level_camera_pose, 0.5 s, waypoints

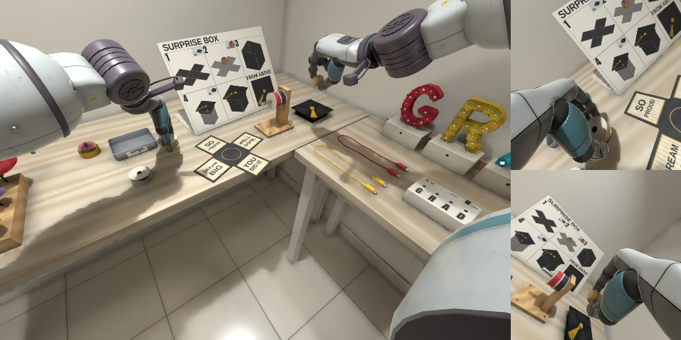R 183 236 630, -5 84 55, -48 -50 72, 9, tips 22 38 153, 24 79 154, 9 56 78. L -254 363 518, 7 100 0, 35 -2 -93, 47, tips 21 -21 154, 30 -88 155, 6 -88 155. Camera 438, 0 69 73, 100 0 0
R546559408495584555452450572009t500500500i500500500m500500500 L436591379507600500535498407047t500500500i500500500m500500500

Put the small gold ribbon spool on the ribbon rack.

R546559408495584555452450572000t504526491i504474490 L451583386555583512553477418032t501481497i499511498m500508498
